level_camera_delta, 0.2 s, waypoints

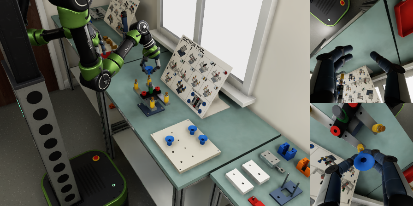R -31 795 1244, -9 100 2, -96 -9 27, 7, tips 0 -12 143, 12 12 146, -12 13 145. L -301 782 1388, 24 96 10, 16 -14 98, 42, tips 0 30 145, 12 -29 146, -12 -29 146. Base. Camera 970, 0 63 78, 100 1 0

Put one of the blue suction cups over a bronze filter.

R500504500500500500493t500523489i500477488m500476488 L500500500500500500501t500500500i500501500m500501500 B500500500
